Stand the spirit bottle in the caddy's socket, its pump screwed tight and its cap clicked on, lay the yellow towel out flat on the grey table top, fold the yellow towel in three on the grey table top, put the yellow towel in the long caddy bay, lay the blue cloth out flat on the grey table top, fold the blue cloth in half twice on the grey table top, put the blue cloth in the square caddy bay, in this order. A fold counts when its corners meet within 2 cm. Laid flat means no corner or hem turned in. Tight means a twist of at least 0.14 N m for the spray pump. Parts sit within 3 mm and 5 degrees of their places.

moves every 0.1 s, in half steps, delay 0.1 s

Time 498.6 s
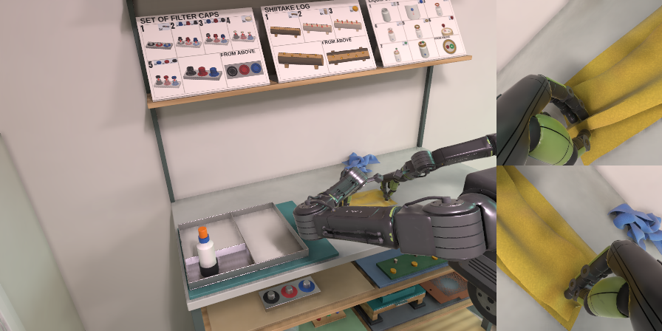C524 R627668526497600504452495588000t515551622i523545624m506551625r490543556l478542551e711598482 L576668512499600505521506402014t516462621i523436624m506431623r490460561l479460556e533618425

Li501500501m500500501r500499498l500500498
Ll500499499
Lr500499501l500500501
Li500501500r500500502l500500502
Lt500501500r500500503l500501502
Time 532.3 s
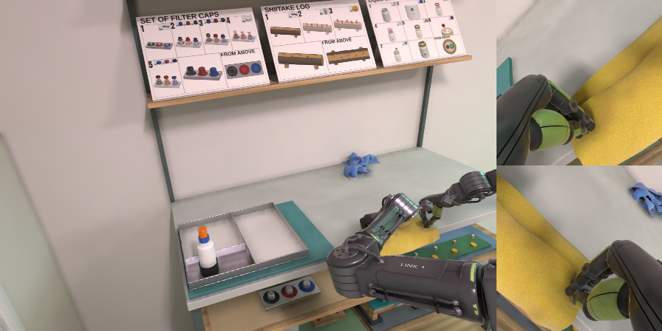C524 R642668478500600501451499587000t515547623i523550625m506549624r490543556l478542551e726597438 L592668461499600502522502402000t515450624i525452625m505452624r490457556l478458551e545620379

hold
hold
hold
hold
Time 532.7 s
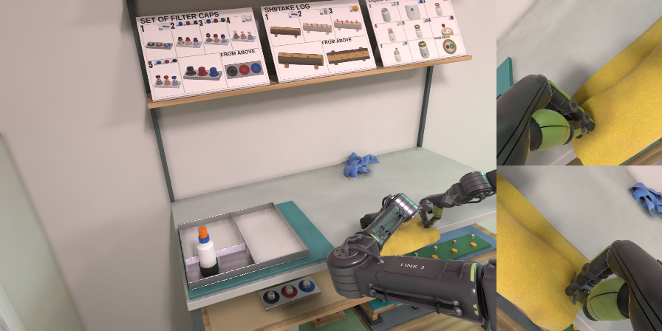C524 R642668477500600501451499587000t515547623i523550625m506549624r490543556l478542551e726597438 L592668461499600502522502402000t515450624i525452625m505452624r490457556l478458551e545620379

hold
hold
hold
hold
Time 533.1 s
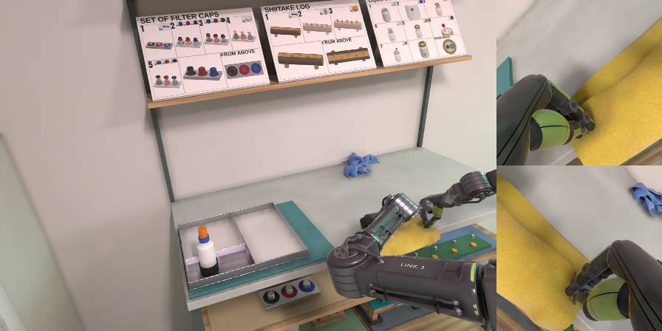C524 R642668477500600501451499587000t515547623i523550625m506549624r490543556l478542551e726597438 L592668461499600502522502402000t515450624i525452625m505452624r490457556l478458551e545620379

hold
hold
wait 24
R500502497
R500502500 L499502501
